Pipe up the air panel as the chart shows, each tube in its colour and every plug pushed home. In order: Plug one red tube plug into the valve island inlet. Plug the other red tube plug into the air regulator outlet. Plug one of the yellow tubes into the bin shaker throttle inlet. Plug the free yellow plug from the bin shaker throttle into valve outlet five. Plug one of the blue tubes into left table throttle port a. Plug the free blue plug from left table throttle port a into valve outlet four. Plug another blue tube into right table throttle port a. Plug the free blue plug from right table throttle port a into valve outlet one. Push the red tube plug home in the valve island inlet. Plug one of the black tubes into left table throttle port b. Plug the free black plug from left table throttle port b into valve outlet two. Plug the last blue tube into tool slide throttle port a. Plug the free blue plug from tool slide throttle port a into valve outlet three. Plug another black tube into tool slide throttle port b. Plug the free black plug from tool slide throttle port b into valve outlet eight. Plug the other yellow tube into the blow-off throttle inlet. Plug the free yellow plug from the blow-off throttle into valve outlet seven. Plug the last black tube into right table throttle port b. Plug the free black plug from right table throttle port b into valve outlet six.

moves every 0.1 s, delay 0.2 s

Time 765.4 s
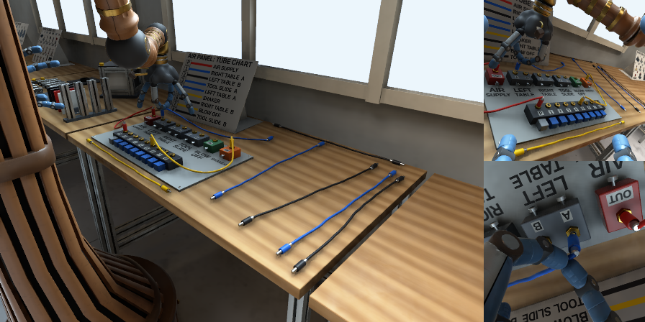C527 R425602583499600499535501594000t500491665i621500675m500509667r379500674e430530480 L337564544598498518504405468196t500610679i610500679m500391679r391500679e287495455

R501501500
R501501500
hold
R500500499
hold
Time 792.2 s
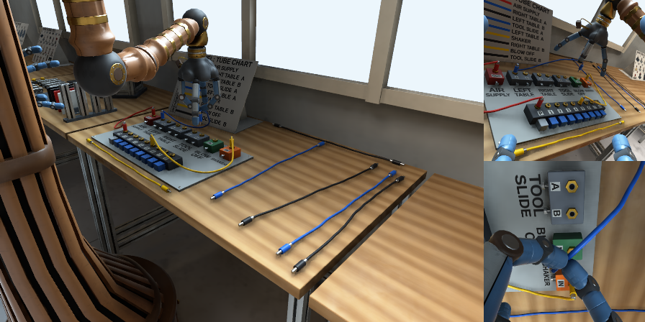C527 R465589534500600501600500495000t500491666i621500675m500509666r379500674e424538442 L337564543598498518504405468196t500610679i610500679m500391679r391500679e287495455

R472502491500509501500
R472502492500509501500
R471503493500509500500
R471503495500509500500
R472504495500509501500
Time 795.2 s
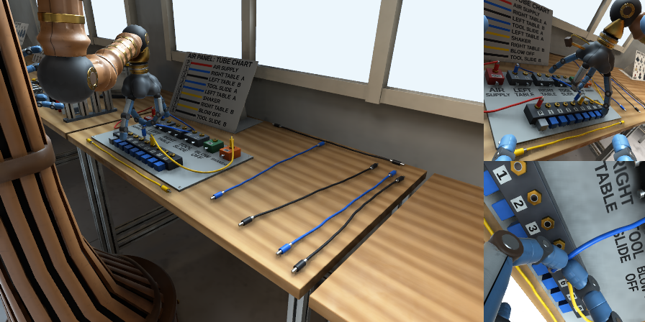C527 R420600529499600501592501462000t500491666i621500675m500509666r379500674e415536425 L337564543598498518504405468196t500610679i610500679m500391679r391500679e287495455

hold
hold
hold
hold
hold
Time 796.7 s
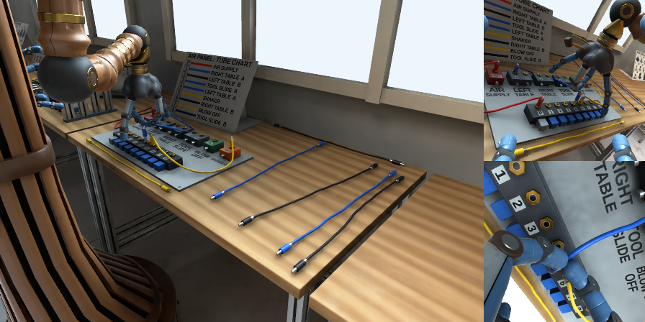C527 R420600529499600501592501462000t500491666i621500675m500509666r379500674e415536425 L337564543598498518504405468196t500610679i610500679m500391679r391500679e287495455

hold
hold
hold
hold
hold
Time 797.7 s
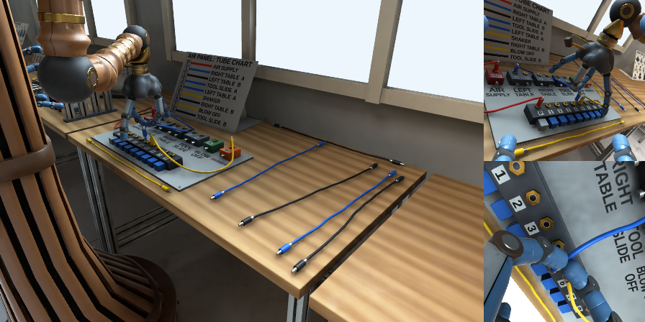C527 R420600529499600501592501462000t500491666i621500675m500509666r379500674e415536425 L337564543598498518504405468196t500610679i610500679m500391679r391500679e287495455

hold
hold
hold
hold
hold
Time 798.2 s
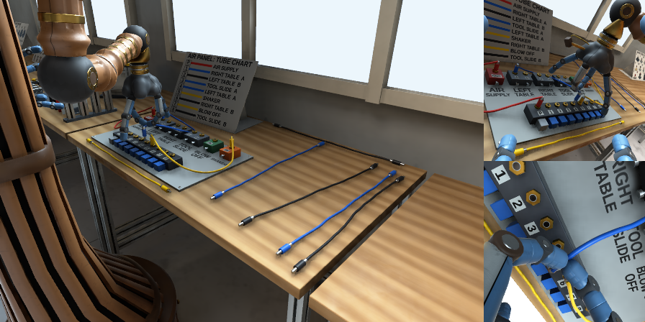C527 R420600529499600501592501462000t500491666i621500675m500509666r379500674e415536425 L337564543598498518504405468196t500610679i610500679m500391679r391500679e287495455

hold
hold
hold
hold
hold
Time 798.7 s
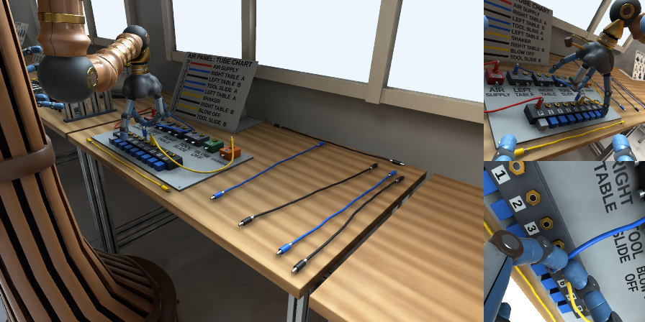C527 R420600529499600501592501462000t500491666i621500675m500509666r379500674e415536425 L337564543598498518504405468196t500610679i610500679m500391679r391500679e287495455

hold
hold
hold
hold
hold
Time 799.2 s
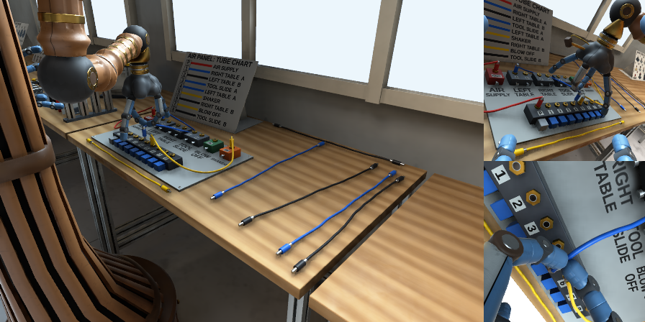C527 R420600529499600501592501462000t500491666i621500675m500509666r379500674e415536425 L337564543598498518504405468196t500610679i610500679m500391679r391500679e287495455

hold
hold
hold
hold
hold
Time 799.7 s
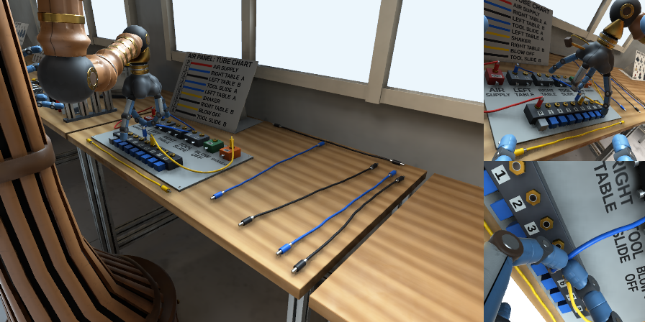C527 R420600529499600501592501462000t500491666i621500675m500509666r379500674e415536425 L337564543598498518504405468196t500610679i610500679m500391679r391500679e287495455

hold
hold
hold
hold
hold
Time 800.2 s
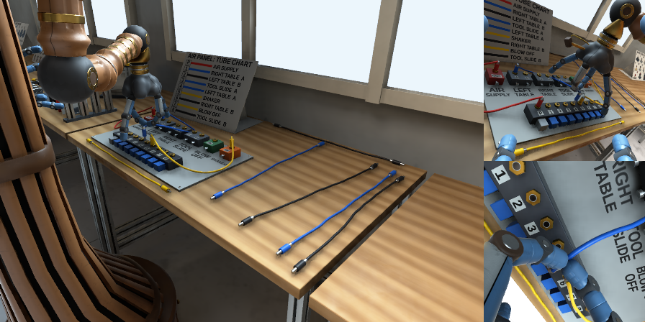C527 R420600529499600501592501462000t500491666i621500675m500509666r379500674e415536425 L337564543598498518504405468196t500610679i610500679m500391679r391500679e287495455

hold
hold
hold
hold
hold
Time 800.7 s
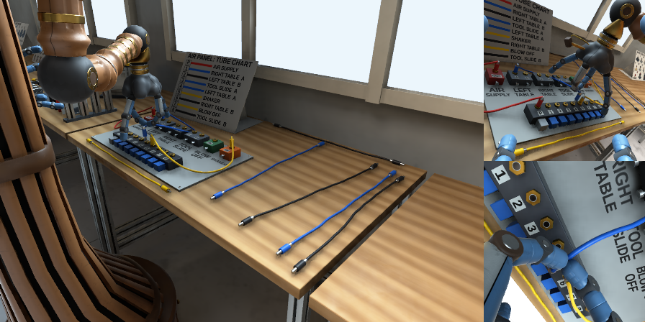C527 R420600529499600501592501462000t500491666i621500675m500509666r379500674e415536425 L337564543598498518504405468196t500610679i610500679m500391679r391500679e287495455

hold
hold
hold
hold
hold
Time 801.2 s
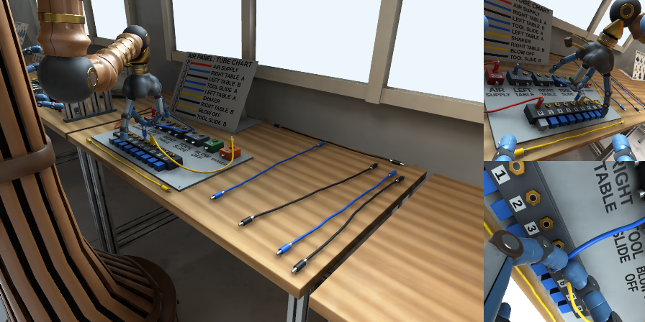C527 R420600529499600501592501462000t500491666i621500675m500509666r379500674e415536425 L337564543598498518504405468196t500610679i610500679m500391679r391500679e287495455

hold
hold
hold
hold
hold
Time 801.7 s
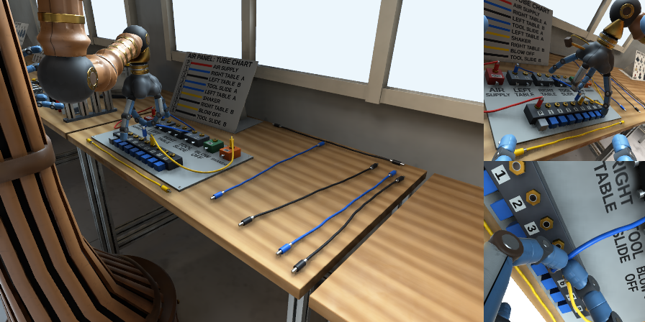C527 R420600529499600501592501462000t500491666i621500675m500509666r379500674e415536425 L337564543598498518504405468196t500610679i610500679m500391679r391500679e287495455

R501501500
R502501500
R502501500
R502501501
R502501501
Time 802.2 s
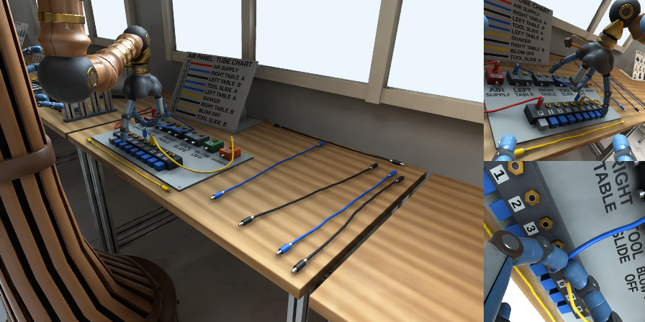C527 R421600529499600501592501462000t500491666i621500675m500509666r379500674e415536425 L337564543598498518504405468196t500610679i610500679m500391679r391500679e287495455

R502501500
hold
R501501500
hold
hold
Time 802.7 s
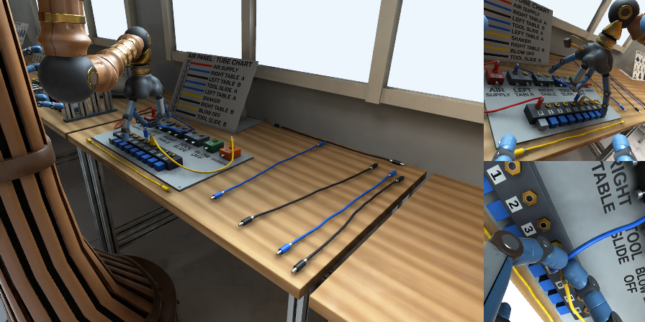C527 R421601529499600501592501462000t500491666i621500675m500509666r379500674e415536425 L337564543598498518504405468196t500610679i610500679m500391679r391500679e287495455

hold
hold
hold
hold
hold
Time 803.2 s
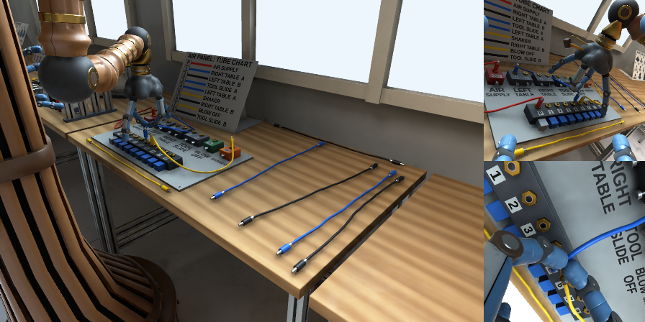C527 R421601529499600501592501462000t500491666i621500675m500509666r379500674e415536425 L337564543598498518504405468196t500610679i610500679m500391679r391500679e287495455

hold
hold
hold
hold
hold
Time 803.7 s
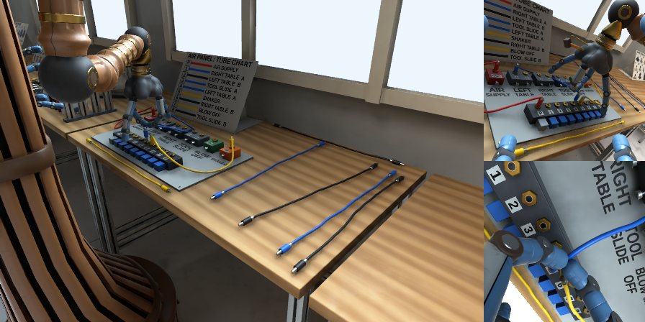C527 R421601529499600501592501462000t500491666i621500675m500509666r379500674e415536425 L337564543598498518504405468196t500610679i610500679m500391679r391500679e287495455

hold
hold
hold
hold
hold
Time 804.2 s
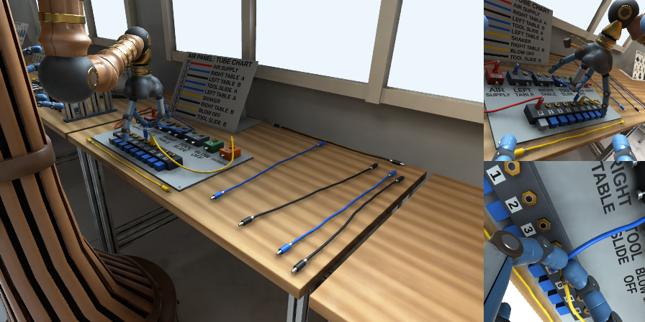C527 R421601529499600501592501462000t500491666i621500675m500509666r379500674e415536425 L337564543598498518504405468196t500610679i610500679m500391679r391500679e287495455

hold
hold
hold
hold
hold
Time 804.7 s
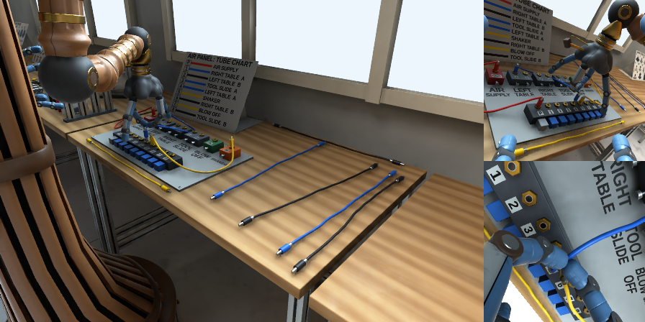C527 R421601529499600501592501462000t500491666i621500675m500509666r379500674e415536425 L337564543598498518504405468196t500610679i610500679m500391679r391500679e287495455

hold
hold
hold
hold
hold
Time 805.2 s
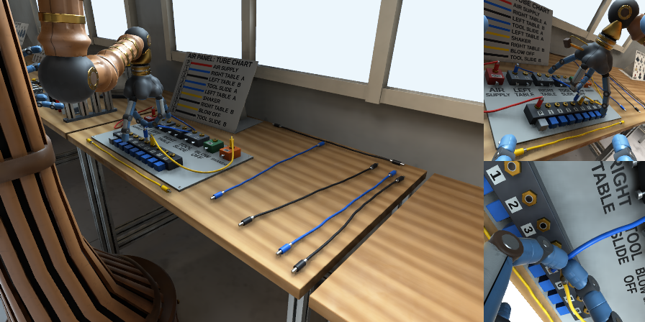C527 R421601529499600501592501462000t500491666i621500675m500509666r379500674e415536425 L337564543598498518504405468196t500610679i610500679m500391679r391500679e287495455

hold
hold
hold
hold
hold
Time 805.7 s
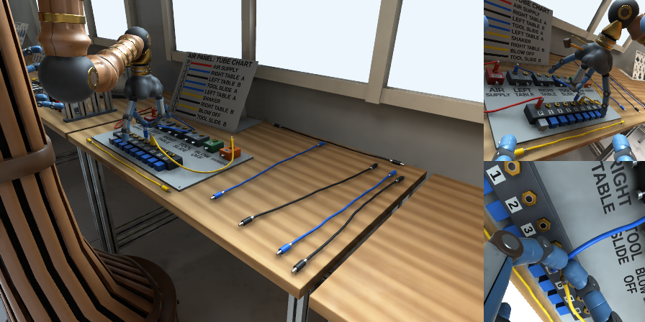C527 R421601529499600501592501462000t500491666i621500675m500509666r379500674e415536425 L337564543598498518504405468196t500610679i610500679m500391679r391500679e287495455

hold
hold
hold
hold
hold
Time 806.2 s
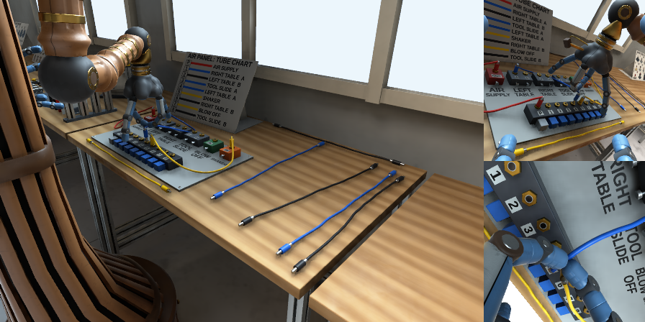C527 R421601529499600501592501462000t500491666i621500675m500509666r379500674e415536425 L337564543598498518504405468196t500610679i610500679m500391679r391500679e287495455

hold
hold
R501500499
hold
hold
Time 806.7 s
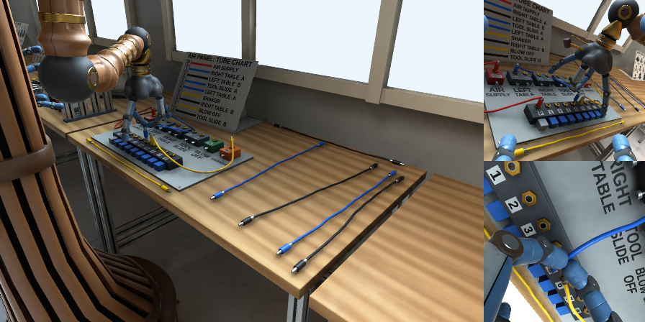C527 R421601529499600501592501462000t500491666i621500675m500509666r379500674e415536425 L337564543598498518504405468196t500610679i610500679m500391679r391500679e287495455

hold
hold
hold
R501501500
hold
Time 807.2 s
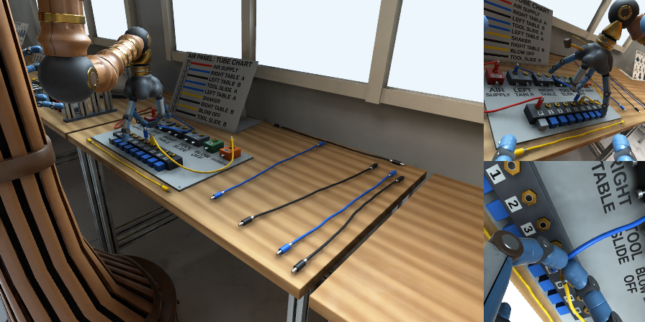C527 R421601529499600501592501462000t500491666i621500675m500509666r379500674e415536425 L337564543598498518504405468196t500610679i610500679m500391679r391500679e287495455

hold
hold
hold
hold
hold
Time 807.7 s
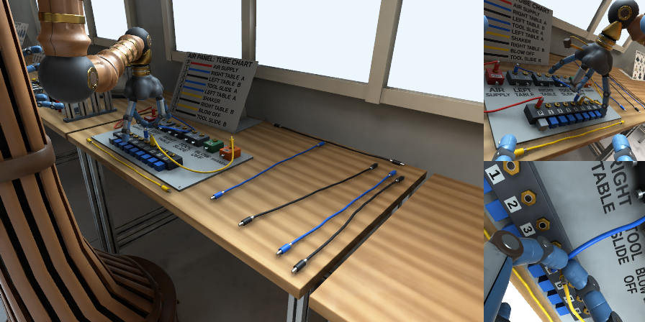C527 R421601529499600501592501462000t500491666i621500675m500509666r379500674e415536425 L337564543598498518504405468196t500610679i610500679m500391679r391500679e287495455

hold
hold
hold
hold
hold
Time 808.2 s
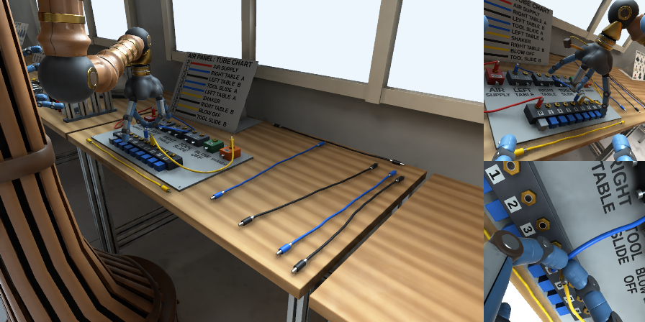C527 R421601529499600501592501462000t500491666i621500675m500509666r379500674e415536425 L337564543598498518504405468196t500610679i610500679m500391679r391500679e287495455

hold
hold
hold
hold
R501500499
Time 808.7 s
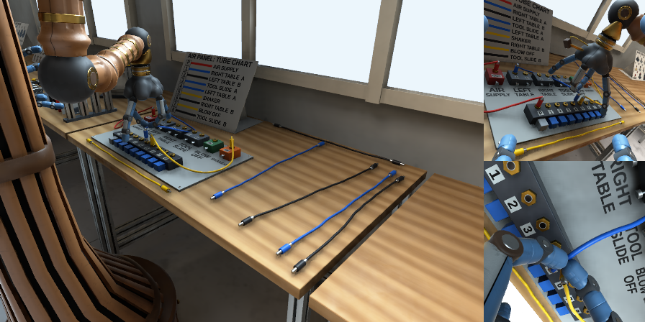C527 R421601529499600501592501462000t500491666i621500675m500509666r379500674e415536425 L337564543598498518504405468196t500610679i610500679m500391679r391500679e287495455

R501501499
hold
R500502499
R500502500
R501502500
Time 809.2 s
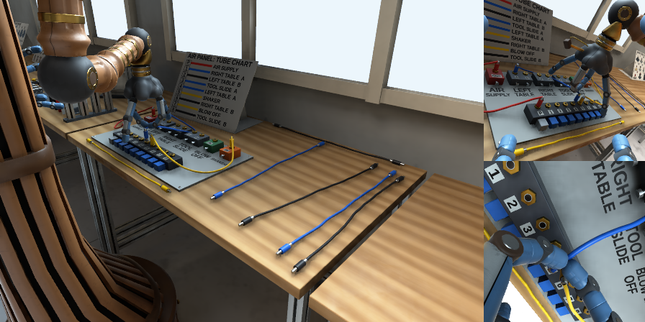C527 R421602529499600501592501462000t500491666i621500675m500509666r379500674e415536425 L337564543598498518504405468196t500610679i610500679m500391679r391500679e287495455

R501502500
R501502499
hold
R501501500
hold
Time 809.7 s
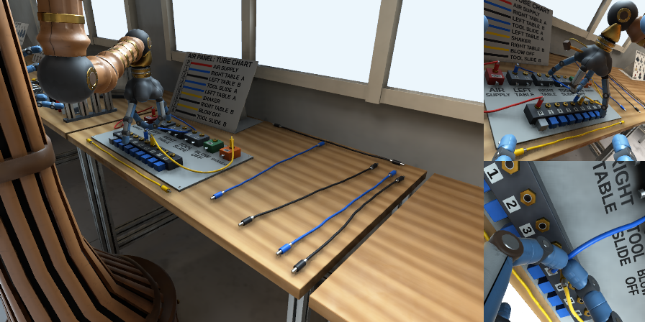C527 R421603528499600501592501462000t500491666i621500675m500509666r379500674e415536425 L337564543598498518504405468196t500610679i610500679m500391679r391500679e287495455

hold
hold
R500501500t500509493i501500499m500488491r499500500
R500502500t500511491i499500500m500484488r500500501
R500503500i498500501m500484487r503500502
R501503501t500511491i496500502r504500502
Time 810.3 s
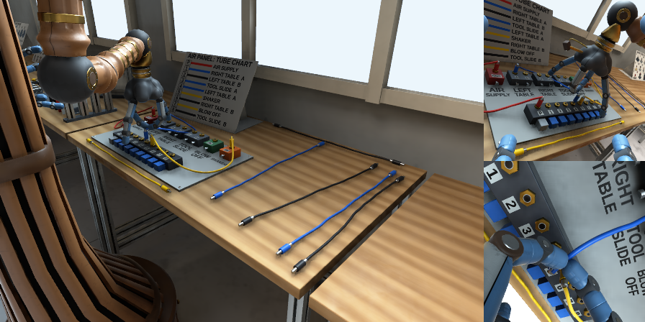C527 R421603528499600501592501462000t500492665i621500675m500509666r379500674e415536425 L337564543598498518504405468196t500610679i610500679m500391679r391500679e287495455

R501504500
R500504500i497500501r503500501
R500504499i498500501
R500504499
R500505499
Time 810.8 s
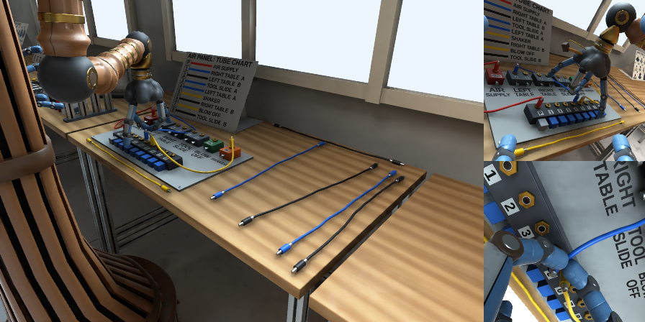C527 R421604529499600501592501462000t500492665i617500676m500509665r383500676e415536425 L337564543598498518504405468196t500610679i610500679m500391679r391500679e287495455

R500504499
R501504499
R501505499
R500505498
R500504498
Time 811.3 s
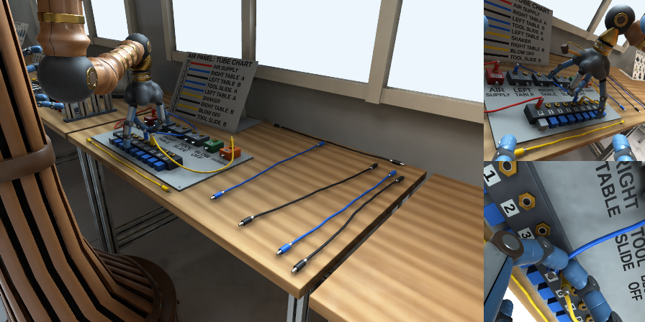C527 R421606529499600501592501462000t500492665i616500677m500509665r384500677e415536425 L337564543598498518504405468196t500610679i610500679m500391679r391500679e287495455

R500505498
R500505499
R500505499
R500504499
hold
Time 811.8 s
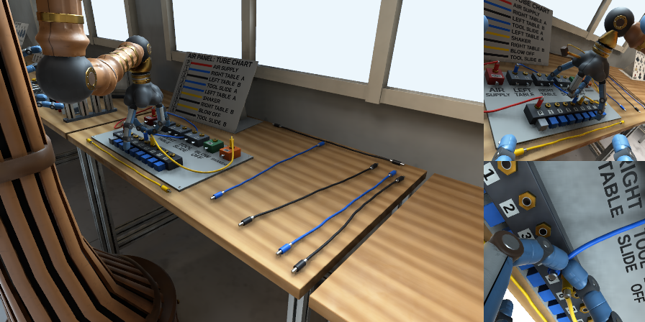C527 R421607528499600501592501462000t500492665i616500677m500509665r384500677e414536424 L337564543598498518504405468196t500610679i610500679m500391679r391500679e287495455

hold
R501502499t500510492m500486489r501500500
R501500499t500509493m500487491
R501499499t500508494m500488492
R501499500m500489492
hold
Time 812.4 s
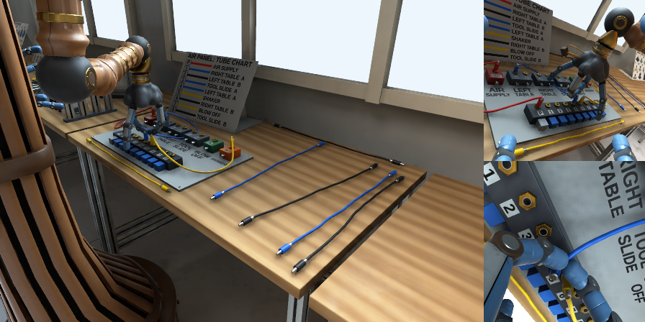C527 R420607528499600501592501462000t500492665i616500677m500509665r385500677e414536424 L337564543598498518504405468196t500610679i610500679m500391679r391500679e287495455

Rm500490493
Rt500507494r499500500
Ri501500500r498500500
Ri502500499r498500499
Rt500504496i508500496m500494495r491500496
Rt500497497i517500490m500501496r481500489
Rt500493497i522500486m500506497r478500487
R501500499t500493498i516500489m500506498r481500487
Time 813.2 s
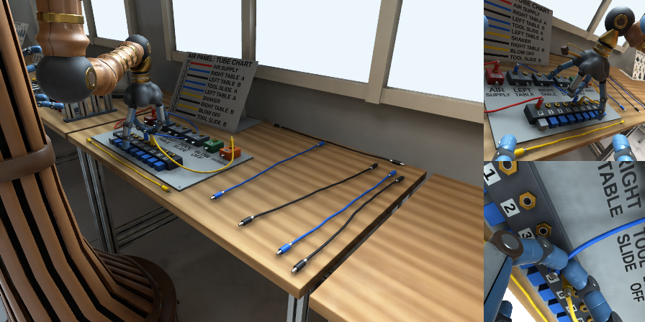C527 R421607528499600501592501462000t500491665i620500675m500509665r379500675e414536424 L337564543598498518504405468196t500610679i610500679m500391679r391500679e287495455

Rt500494500i513500490m500506500r486500489
Rt500498501i509500493m500504500
Ri506500496m500502500
Rt500501500i504500497m500499500
R500499500
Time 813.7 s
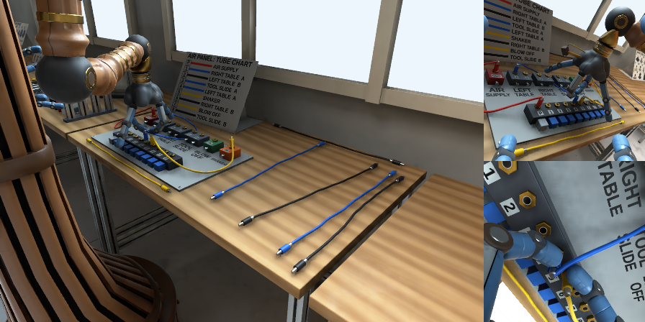C527 R421607528499600501592501462014t500483663i644500659m500517663r355500658e414536424 L337564543598498518504405468196t500610679i610500679m500391679r391500679e287495455

R500498500
R501497500
R501496500
R501493500i503500497
R501491500
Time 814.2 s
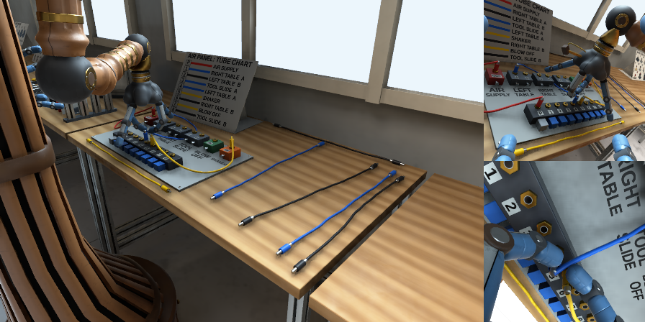C527 R421606528499600501592501462012t500484663i644500660m500516663r354500657e414536424 L337564543598498518504405468196t500610679i610500679m500391679r391500679e287495455

R501492499
R501494499
hold
hold
hold
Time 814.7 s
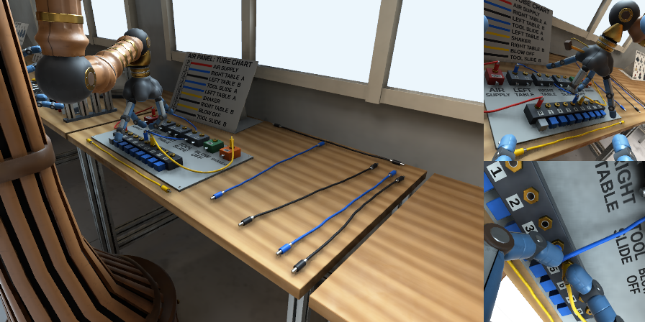C527 R421602528499600501592501462012t500484663i644500660m500516663r354500657e414536424 L337564543598498518504405468196t500610679i610500679m500391679r391500679e287495455

R500499499t500505500i502500498m500495500
R500499498
R499500497t500505500m500495500
R499500496t500505500i503500497m500495500
R499500495t500505500m500495500
R499500496t500501500m500498499
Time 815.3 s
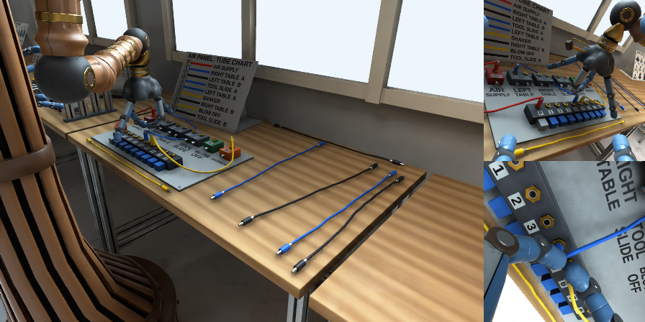C527 R420602527499600501592501462002t500490663i643500661m500511663r354500657e414536423 L337564543598498518504405468196t500610679i610500679m500391679r391500679e287495455

R499500496t500503498i501500499m500494496r505500504
R499500496t500504497i497500503m500493495r507500506
R499500497i494500505r508500506
Ri494500505r508500506
Ri494500504r508500506
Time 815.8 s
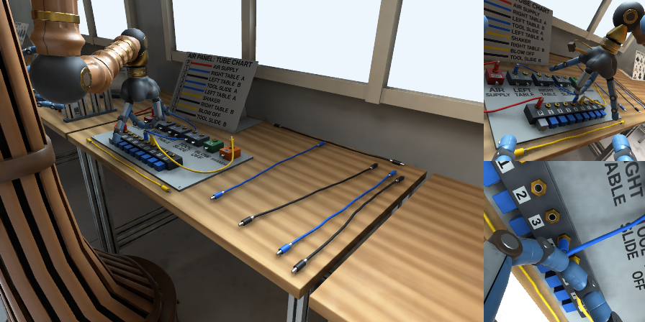C527 R419602525499600501592501462000t500493663i640500663m500508663r359500661e413536421 L337564543598498518504405468196t500610679i610500679m500391679r391500679e287495455

Ri496500503r508500505
Ri497500502r508500505
Ri495500503r508500505
Ri497500502r507500504
R501501500i497500502r506500504
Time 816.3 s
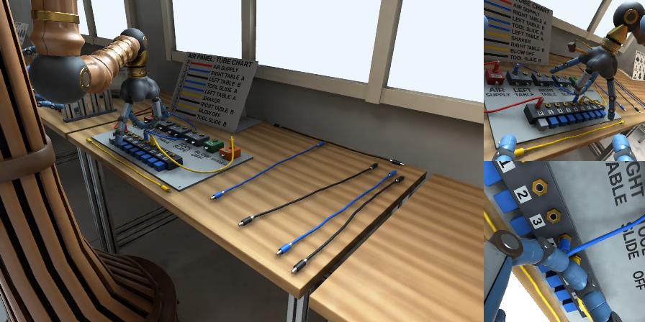C527 R419602525499600501592501462000t500493663i633500668m500508663r371500669e413536421 L337564543598498518504405468196t500610679i610500679m500391679r391500679e287495455

R501503500i496500502r505500503
R501505500i497500502
R500505500i498500501
R500505500i497500501
R500505499t500503498i498500501
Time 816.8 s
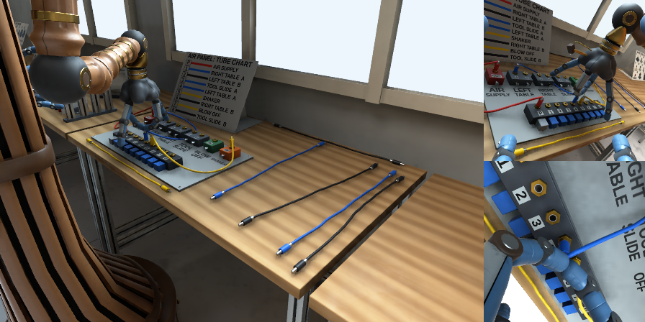C527 R419603525499600501592501462000t500493663i627500672m500508663r378500674e413536421 L337564543598498518504405468196t500610679i610500679m500391679r391500679e287495455

R501506499i497500501
R501507499i496500502
R500508499i497500502
R500508499i498500501
R500507499
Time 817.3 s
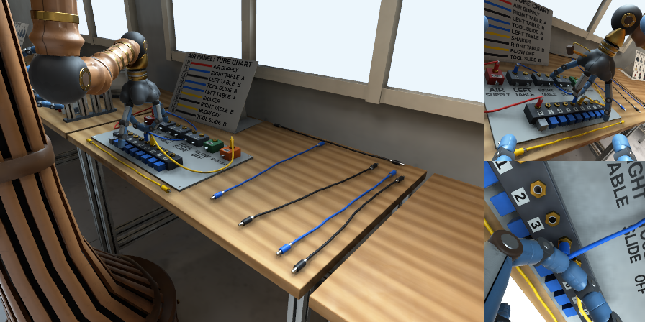C527 R419604525499600501592501462000t500493661i622500674m500507661r378500674e413535421 L336564543598498518504405468196t500610679i610500679m500391679r391500679e287495455

R501507499
R501507499e504500500
R500508499499500500500m500495498
R500508499
hold
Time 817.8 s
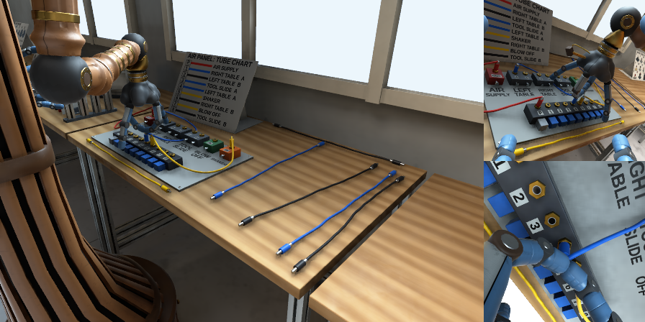C527 R419605525500600501592501462000t500493661i621500675m500507661r378500674e414536421 L336564543598498518504405468196t500610679i610500679m500391679r391500679e287495455

hold
R500504498t500501500i502500499m500496499r498500499
R500500498t500496501i512500493m500502500r489500493
R500494499t500491502i519500488m500508502r484500490
R500488500t500490502i522500484m500510502r481500487
R501485500500498500500t500492501m500508501r486500490
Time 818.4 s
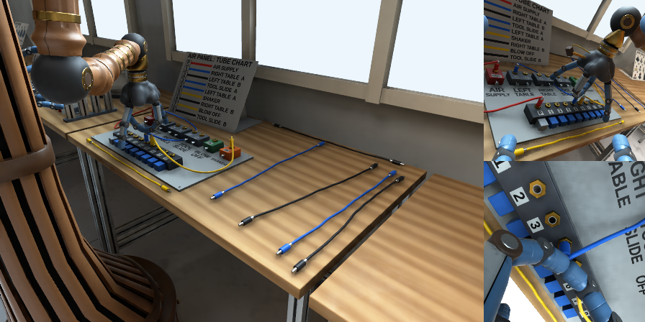C527 R419605524500600501592501462000t500493661i624500673m500508662r376500673e414536421 L337564543598498518504405468196t500610679i610500679m500391679r391500679e287495455

R502485499500495500500r490500492
R506484495500489500500t500499500m500502500
R510484491500485500500
R516484486500483500500
R519484482500482500500
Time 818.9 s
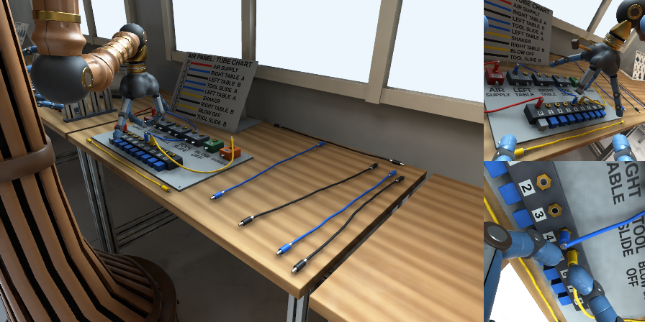C527 R420597524500600501595501470016t500482663i645500658m500517662r355500658e414535420 L337564543598498518504405468196t500610679i610500679m500391679r391500679e287495455

R521486480499483500500
R522489480499483500500
R522492481499483500500
R520495482499483499500
R518498484500483499500
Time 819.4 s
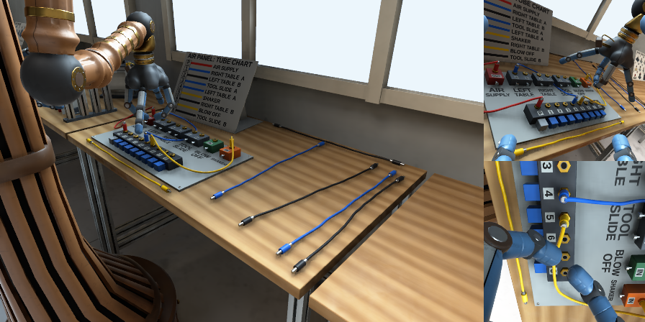C527 R430589514499600501600501503016t500482663i646500657m500518663r354500658e414534412 L337564543598498518504405468196t500610679i610500679m500391679r391500679e287495455

R517500484500483500500
R517500485499482500500
R518500486499482500500e508497489
R517501486500483500500
R517501486500483500500
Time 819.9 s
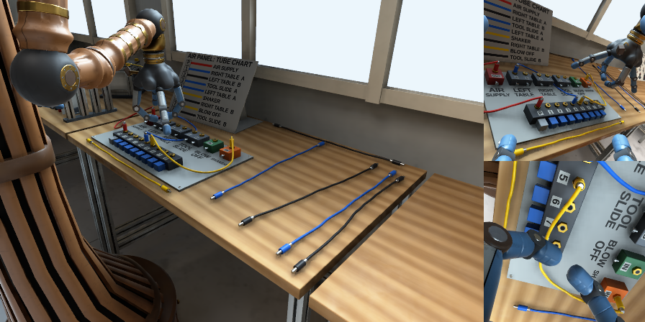C527 R440588504499600500593501536016t500482663i646500657m500518663r354500658e415532405 L337564543598498518504405468196t500610679i610500679m500391679r391500679e287495455

R517501486500483499500
R518502486500483499500
R517503487500483500500
R517503487499483500500
R518503486499483500500
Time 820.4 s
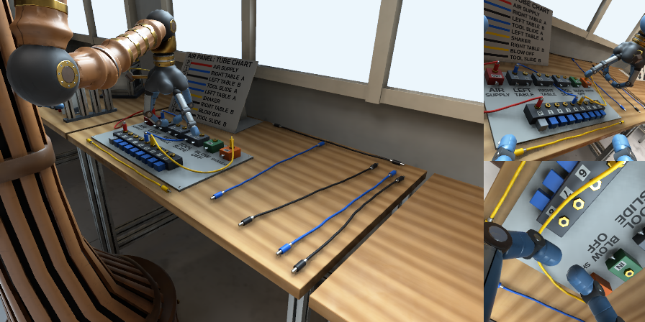C527 R449588496499600500576500565016t500482663i646500657m500518663r354500658e418530398 L337564543598498518504405468196t500610679i610500679m500391679r391500679e287495455

R517502488500484500500
R510501493500490500500
hold
hold
hold
